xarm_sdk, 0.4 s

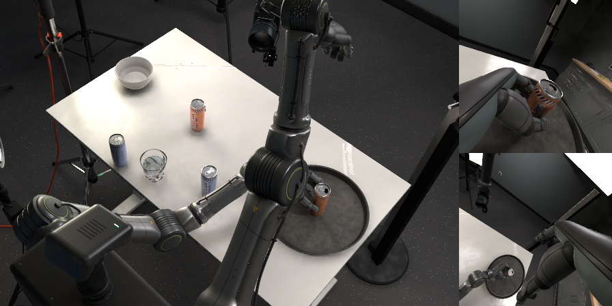R 709 -31 695, 0 0 -100, 100 0 0, 114, tips 18 -13 147, 25 124 148, 5 125 149, -15 125 145, -33 123 122. L 819 -116 71, 8 -86 -50, -100 -9 0, 46, tips 18 -22 148, 25 -85 149, 4 -88 149, -15 -85 144, -33 -83 130. Camera -119 -461 1534, 48 37 -80, 67 -74 5
right.set_servo_cartesian([709.4, -30.6, 694.9, -179.9, 0.1, 90.0])
right.set_gripper_position(850)
right.move_thumb(17.7, -12.7, 147.0)
right.move_index(25.1, 124.1, 148.4)
right.move_middle(4.7, 124.6, 149.1)
right.move_ring(-14.9, 125.1, 144.7)
right.move_little(-33.4, 123.0, 122.4)
left.set_servo_cartesian([819.0, -116.2, 71.3, -179.8, -59.9, -85.0])
left.set_gripper_position(344)
left.move_thumb(18.4, -22.4, 148.4)
left.move_index(25.4, -84.6, 149.2)
left.move_middle(4.0, -88.2, 149.2)
left.move_ring(-14.8, -85.3, 144.4)
left.move_little(-33.2, -83.4, 129.9)

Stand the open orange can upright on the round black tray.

right.set_servo_cartesian([709.5, -30.7, 694.9, -179.9, 0.1, 90.0])
left.set_servo_cartesian([819.1, -116.1, 71.3, -179.9, -59.9, -85.0])
left.set_gripper_position(482)
left.move_thumb(17.9, -12.9, 148.1)
left.move_index(25.5, -96.5, 149.2)
left.move_middle(4.5, -98.7, 149.2)
left.move_ring(-14.9, -96.9, 144.5)
left.move_little(-33.3, -98.3, 130.0)
